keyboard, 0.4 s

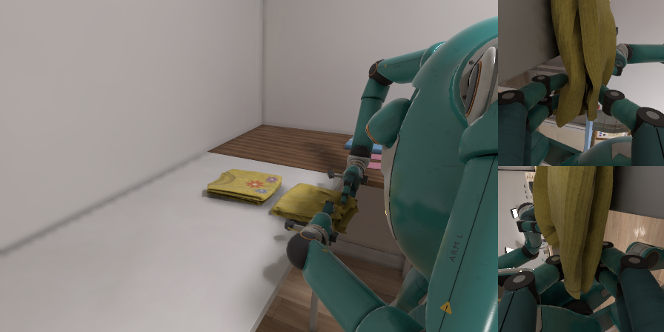R 281 436 791, -45 35 -83, 15 94 31, 2, tips 0 -13 147, 12 6 148, -12 6 148. L 213 428 690, 45 22 86, 12 -97 19, 25, tips 0 21 145, 12 -21 147, -12 -20 147. Base. Camera 1229, 0 37 93, 100 1 0

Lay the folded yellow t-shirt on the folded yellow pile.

R> x2 L> f4 s1 k1 x25 thumb 0 -24 -9 index 0 22 -5 middle 0 21 -6
